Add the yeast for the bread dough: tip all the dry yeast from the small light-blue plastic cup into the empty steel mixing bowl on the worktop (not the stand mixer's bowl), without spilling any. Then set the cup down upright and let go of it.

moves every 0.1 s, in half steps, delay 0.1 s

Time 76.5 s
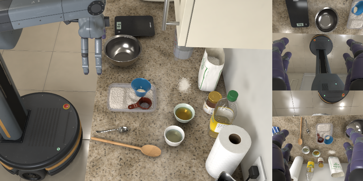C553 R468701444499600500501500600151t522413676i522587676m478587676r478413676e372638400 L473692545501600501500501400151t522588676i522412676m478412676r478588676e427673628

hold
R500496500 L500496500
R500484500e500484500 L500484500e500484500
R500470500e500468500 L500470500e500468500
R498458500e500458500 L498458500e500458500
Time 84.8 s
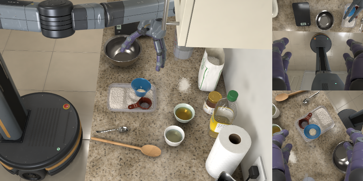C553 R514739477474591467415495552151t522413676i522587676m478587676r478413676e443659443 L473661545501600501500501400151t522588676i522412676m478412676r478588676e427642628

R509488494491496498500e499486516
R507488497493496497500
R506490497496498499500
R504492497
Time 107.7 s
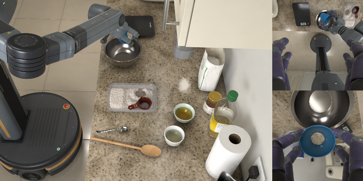C553 R494755526539579547423500564068t522456675i522543676m478539676r478461676e425668405 L473662545501600501500501400151t522588676i522412676m478412676r478588676e427644628

R497504505507500495500
R500502502506500497500
R500500502504500497500
hold
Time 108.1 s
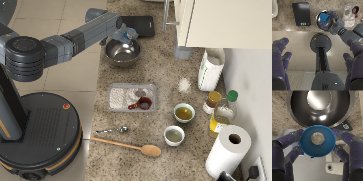C553 R494755526541576550423500564068t522456675i522543676m478539676r478461676e424669404 L473662545501600501500501400151t522588676i522412676m478412676r478588676e427644628

hold
hold
hold
hold
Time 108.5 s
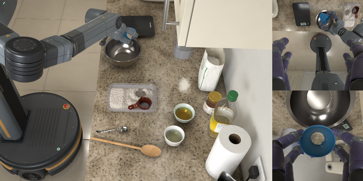C553 R494755527542576550423500564068t522456675i522543676m478539676r478461676e424669404 L473662545501600501500501400151t522588676i522412676m478412676r478588676e427644628

hold
hold
hold
hold
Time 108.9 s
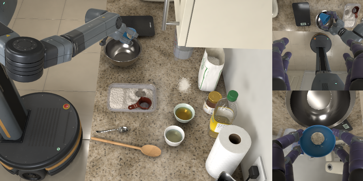C553 R494755526541576550423500564068t522456675i522543676m478539676r478461676e424669404 L473662545501600501500501400151t522588676i522412676m478412676r478588676e427644628

R500500500
hold
hold
hold
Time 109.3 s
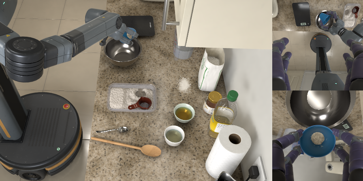C553 R494756526541576550423500564068t522456675i522543676m478539676r478461676e424669404 L473662545501600501500501400151t522588676i522412676m478412676r478588676e427644628

hold
hold
hold
hold
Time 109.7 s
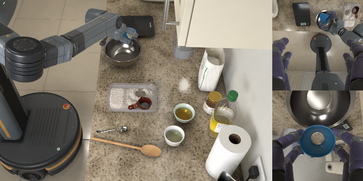C553 R494756526541576550423500564068t522456675i522543676m478539676r478461676e424669404 L473662545501600501500501400151t522588676i522412676m478412676r478588676e427644628

hold
hold
hold
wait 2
R500500500502500498500
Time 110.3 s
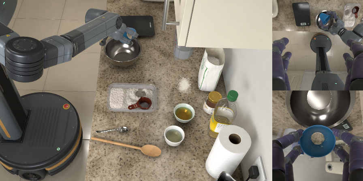C553 R494756526541576550423500564068t522456675i522543676m478539676r478461676e424669404 L473662545501600501500501400151t522588676i522412676m478412676r478588676e427644628

R498500502
R498502502504502497500
R498502502507502495500
R496504501509500492500
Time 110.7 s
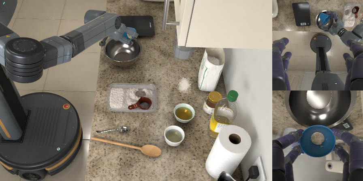C553 R494756527544573552423500564068t522456675i522543676m478539676r478461676e423670403 L473662545501600501500501400151t522588676i522412676m478412676r478588676e427644628

R496504501509500492500
R496504501509502492500
R496504501509502492500
R496504501509500492500
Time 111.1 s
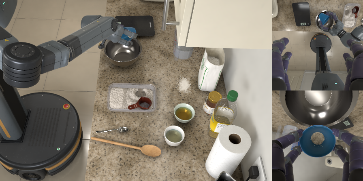C553 R493757527548567556424500565068t522456675i522543676m478539676r478461676e421673401 L473662545501600501500501400151t522588676i522412676m478412676r478588676e427644628

R498502500509500492500e490510490
R496502499509500492500
R496502499509500492500
R495506497509500492500
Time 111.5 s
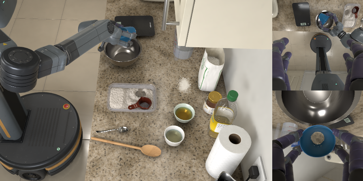C553 R493757528552560561424501565068t522456675i522543676m478539676r478461676e419677398 L473662545501600501500501400151t522588676i522412676m478412676r478588676e427643628

R497504496511500492500
R497504496511500492500
R497502496509502492500
R496502499509502492500
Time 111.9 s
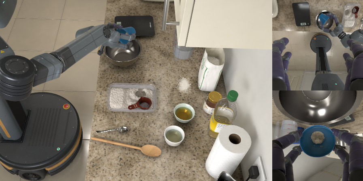C553 R493758527555552565424500565068t522456675i522543676m478539676r478461676e414683395 L473662545501600501500501400151t522588676i522412676m478412676r478588676e427643628

R495504497509500492500
R495504497509500492500
R497502496511500492500
R497504496511500492500
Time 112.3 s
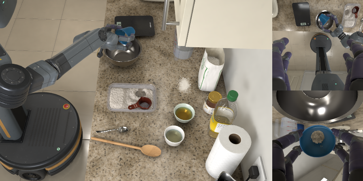C553 R492758527558545568424500565068t522456675i522543676m478539676r478461676e409690393 L473662545501600501500501400151t522588676i522412676m478412676r478588676e427643628

R496504499509500492500e470544492
R496504499509500492500
R495502497511500492500
R497500496511500492500
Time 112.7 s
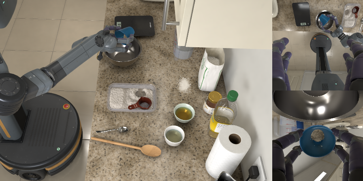C553 R491759526560536571424500565068t522456675i522543676m478539676r478461676e403699392 L473662545501600501500501400151t522588676i522412676m478412676r478588676e427643628

R495502497509500492500e463546497
R495502497509502492500
R495502495511502492500
R495500497511500492500t500505500i501489498m501490498r501510498
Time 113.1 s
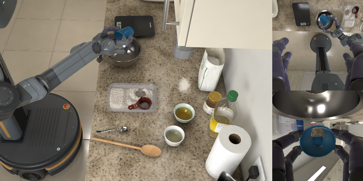C553 R490759526562528573424500565068t522456675i522543676m478539676r478461676e395708391 L473662545501600501500501400151t522588676i522412676m478412676r478588676e427643628

R497500496508500490500
R497500496508500490500
R495502493511500492500
R495502493511500492500
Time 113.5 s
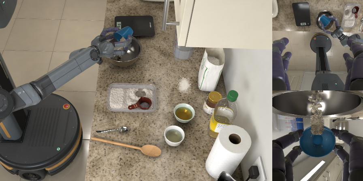C553 R490759525564519575424500565068t522455676i522543675m478538675r478461676e388715392 L473662545501600501500501400151t522588676i522412676m478412676r478588676e427643628

R495502493509502492500i501490498m501490498r501510498
R495502495509502492500
R495502497507500495500
R497500496505500495500
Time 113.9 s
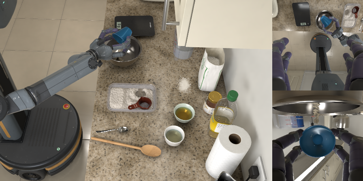C553 R488759524565512575424500565068t522455676i522542675m478538675r478461676e382721394 L473662545501600501500501400151t522588676i522412676m478412676r478588676e427643628

hold
R500502500502500500500
R500500500502500500500
Ri501491499m501491498r501510498
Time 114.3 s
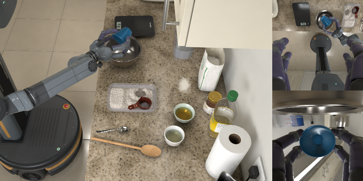C553 R489759523565509575424500565068t522455676i522542675m478538675r478461676e381722394 L473662545501600501500501400151t522588676i522412676m478412676r478588676e427643628

hold
hold
R500498502498500502500
R501498504495500505500
R503496506491500508500
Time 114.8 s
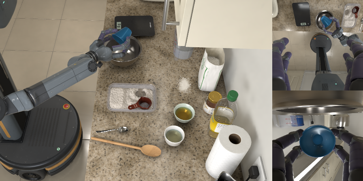C553 R489759524565511575424500565068t522455676i522543675m478538675r478461676e382721394 L473662545501600501500501400151t522588676i522412676m478412676r478588676e427643628

R505496507487500509500
R507496507486500511500e543460492
R508494509483500516500e548458493
R508494509481500516500
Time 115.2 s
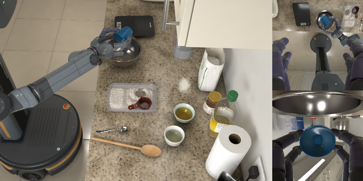C553 R490759525564522574424500566068t522455676i522543675m478538675r478461676e390714392 L473662545501600501500501400151t522588676i522412676m478412676r478588676e427643628

R508494509483498516500e545460500
R508492509483498516500i501490499m501491498r501510498
R509494506483500516500i501490499m501491498r501510498
R509494506483500516500i501490499m501491499r501510499
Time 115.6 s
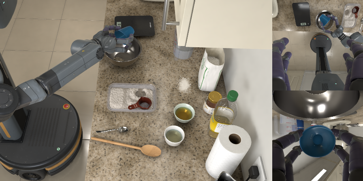C553 R492758527560539570424500565068t522455676i522543675m478538675r478461676e399706393 L473662545501600501500501400151t522588676i522412676m478412676r478588676e427643628

R507496507481498516500i501490499m501491499r501510499
R509492506480498514500i501490498m501491498r501510498
R509490502482498514500i501490499m501491499r501510498e535474514
R506490501483498516500i501490499m501491498r501510498
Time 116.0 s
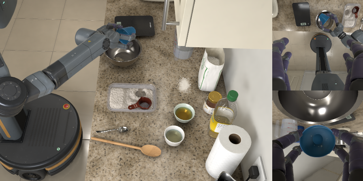C553 R493757527554555563424501565068t522455676i522542675m478538675r478461676e407701395 L473662545501600501500501400151t522588676i522412676m478412676r478588676e427644628

R508490500483498516500i501491499m501491498r501510498
R508492498483498516500i501490499m501491498r501510498
R509490496481496516500i501490499m501491499r501510498
R511490494481496516500i501490499m501491499r501510498
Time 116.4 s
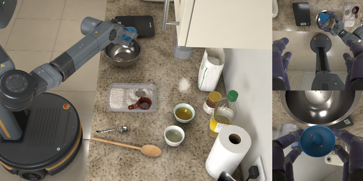C553 R495756527546569556423500564068t522455676i522543675m478538675r478461676e413697399 L473662545501600501500501400151t522588676i522412676m478412676r478588676e427644628

R511490496482496514500i501490498m501491498r501510498
R512492490480494514500i501490498m501491498r501510498
R515490483480492514500i501490498m501491498r501510498
R518490478480488514500i501491499m501491498r501510498
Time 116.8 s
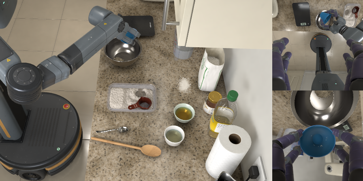C553 R497754524535581547420500560068t522456676i522542675m478538675r478461676e420694403 L473662545501600501500501400151t522588676i522412676m478412676r478588676e427644628

R521490473480486514500i501491499m501491498r501510498
R523492473478484514500i501491499m501491498r501510498
R525492473478484512500i501491499m501491498r501510498
R526494475478484512500i501491499m501491498r501510498
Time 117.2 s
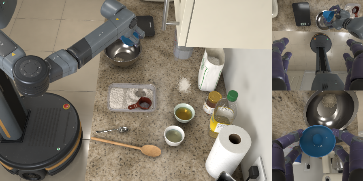C553 R501752518522590537414500551068t522456676i522543675m478538675r478461676e425690409 L473662545501600501500501400151t522588676i522412676m478412676r478588676e427644628

R526496477478484510500i501491499m501491499r501510498
R527500481478484510500i501490499m501491499r501510498
R529504482477484508500i502490499m502491499r502510498
R532504484477482508500t499506499i502490499m502491498r502510498
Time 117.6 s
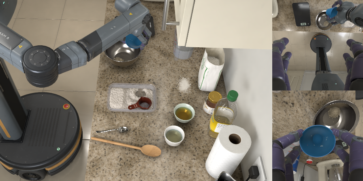C553 R507752513510597523408500540068t522456676i522543675m478538676r478461676e432687418 L473662545501600501500501400151t522588676i522412676m478412676r478588676e427644628

R533504483475482509500i502490499m502491498r502510498
R534506485475482507500i502490498m502491498r502510498
R534506487474480505500i502490498m502490498r502510498
R532506486474480505500i502490499m502490498r502510498
